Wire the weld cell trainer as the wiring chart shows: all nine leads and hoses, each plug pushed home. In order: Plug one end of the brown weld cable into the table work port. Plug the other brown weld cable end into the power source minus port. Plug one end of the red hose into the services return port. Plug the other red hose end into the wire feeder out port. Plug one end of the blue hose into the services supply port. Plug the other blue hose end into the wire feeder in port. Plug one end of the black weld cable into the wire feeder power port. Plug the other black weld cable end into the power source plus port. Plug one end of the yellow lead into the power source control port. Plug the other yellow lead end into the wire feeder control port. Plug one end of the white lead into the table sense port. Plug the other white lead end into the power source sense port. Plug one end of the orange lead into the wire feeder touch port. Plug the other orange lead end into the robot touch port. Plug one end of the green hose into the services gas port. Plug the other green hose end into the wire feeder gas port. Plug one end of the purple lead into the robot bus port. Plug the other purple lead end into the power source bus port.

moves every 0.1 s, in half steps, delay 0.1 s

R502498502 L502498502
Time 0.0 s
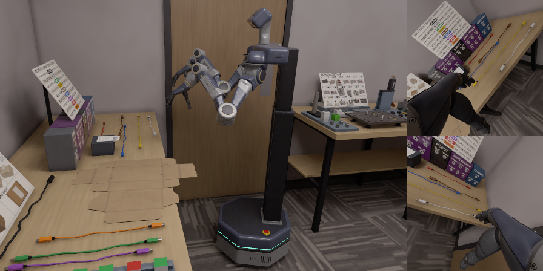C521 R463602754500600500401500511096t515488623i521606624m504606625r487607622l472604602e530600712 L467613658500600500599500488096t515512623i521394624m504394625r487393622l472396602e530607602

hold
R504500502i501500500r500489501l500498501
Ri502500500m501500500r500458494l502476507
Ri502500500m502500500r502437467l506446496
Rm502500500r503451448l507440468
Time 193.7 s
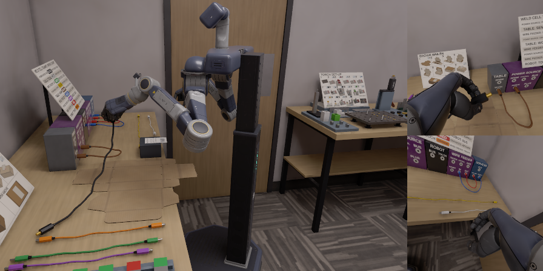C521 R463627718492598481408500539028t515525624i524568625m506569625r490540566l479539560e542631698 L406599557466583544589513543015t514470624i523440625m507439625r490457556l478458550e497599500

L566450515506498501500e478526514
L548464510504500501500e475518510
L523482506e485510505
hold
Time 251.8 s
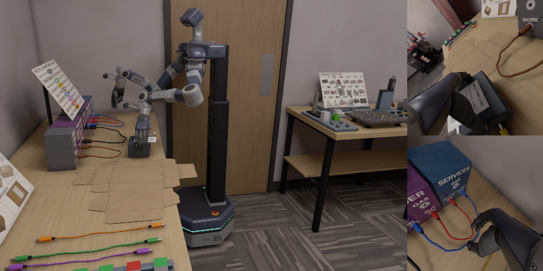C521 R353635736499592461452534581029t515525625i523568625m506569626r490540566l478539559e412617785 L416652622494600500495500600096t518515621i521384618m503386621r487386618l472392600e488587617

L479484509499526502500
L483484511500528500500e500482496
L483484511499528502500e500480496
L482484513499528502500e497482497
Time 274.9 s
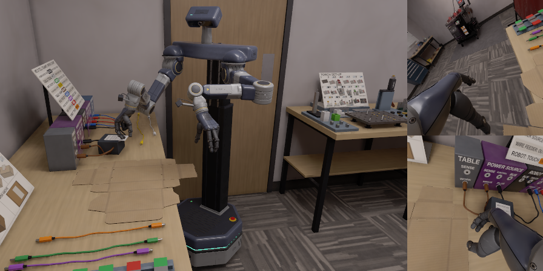C521 R408635594526592471410534527029t515525625i523568625m506569626r490540566l478539559e418617670 L506625547495600496437500578096t515512623i524396625m506394625r490460566l479461559e568574583

hold
hold
hold
hold
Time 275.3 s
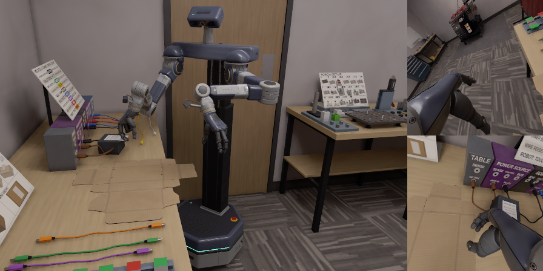C521 R413635589527592472409534524029t515525625i523568625m506569626r490540566l478539559e420617666 L512625545495600496434500575096t515512623i524396625m506394625r490460566l479461559e573574583

hold
hold
hold
hold
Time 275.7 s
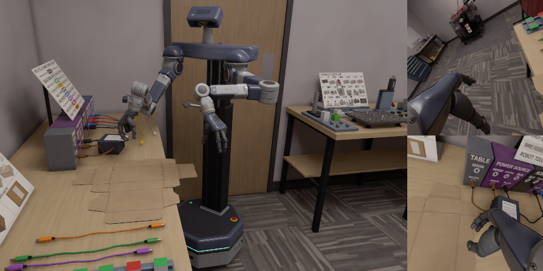C521 R413635589527592472409535524029t515525625i523568625m506569626r490540566l478539559e420617665 L512625545495600495434500575096t515512623i524396625m506394625r490460566l479461559e573574583

hold
R500500529502498504500
R501500550503494507500t500501500m500499500e488516532
R502496547502494508500e447490538
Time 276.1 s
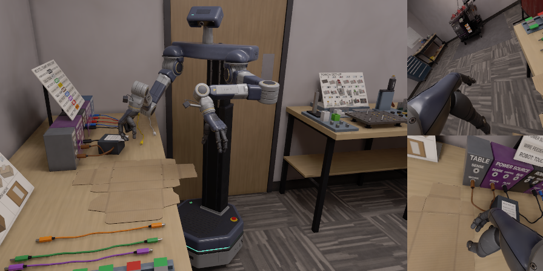C521 R413635591526592472409533524029t515525625i523568625m506569626r490540566l478539559e420618667 L512625545495600496434500575096t515512623i524396625m506394625r490460566l479461559e573574583

R500500542503496505500e422466536
R495506542506496504500e437470531
R498504538506496504500e457478527
R502500537504496505500e463478524
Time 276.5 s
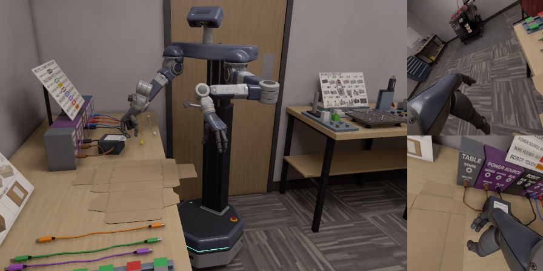C521 R412635601523594475406528521027t515526625i523568625m506568626r490540566l478539559e408614675 L512625546495600495434500575096t515512623i524396625m506394625r490460566l479461559e573574583

R500500538503496505500t500501500i501499500e462476527
R501502564504492509500e447462542
R500504599509490514500m500499500e431444565
R500506622510488517500i500499500e434438575
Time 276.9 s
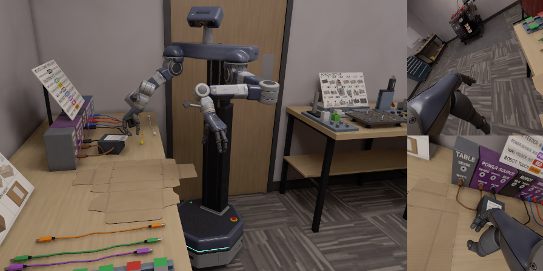C521 R413636611518596479404522517026t515526625i524568625m506568626r490540566l478539559e398609683 L512625545495600496434500575096t515512623i524396625m506394625r490460566l479461559e573574583

R500506628511486519500t500501500e446440574
R502510623511488519500e455436565
R502516614508490518500e465436558
R502528598508490516500e480458551
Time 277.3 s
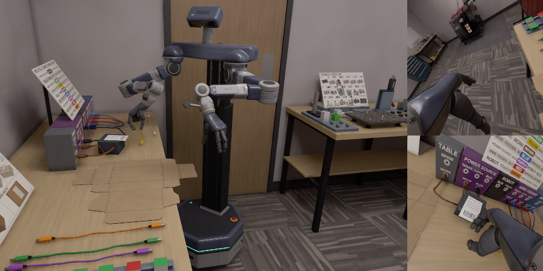C521 R412638638506599487401507510025t515527625i524567625m506567626r490540566l478539559e386595699 L511625546495600495434500575096t515512623i524396625m506394625r490460566l479461559e573574583

R501540583508492512500e493482545
R502552565507494510500e497496532
R501558550504494509500
R502550537
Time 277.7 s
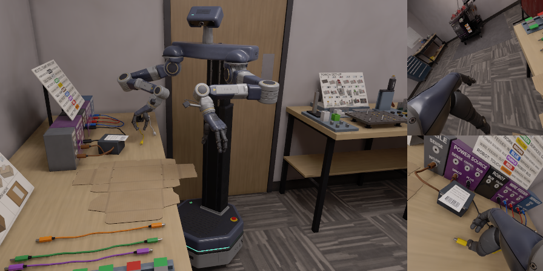C521 R412647657496600492400496503024t515527625i524567625m506567626r490540566l478539559e383590709 L511625546495600495434500575096t515512623i524396625m506394625r490460566l479461559e573574583

R501536526502498504500
R500522515
R502512508
hold
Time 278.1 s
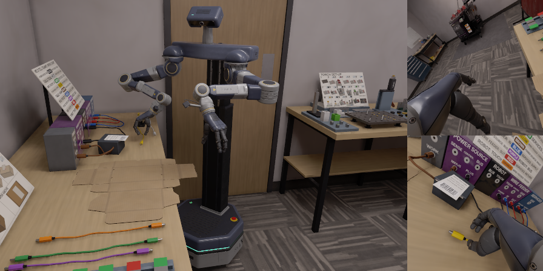C521 R412655663493599493400493501024t515527625i524567625m506567626r490540566l478539559e383591712 L511625546495600495434500575096t515512623i524396625m506394625r490460566l479461559e573574583

R501500502
R501500502
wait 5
R503500501
hold
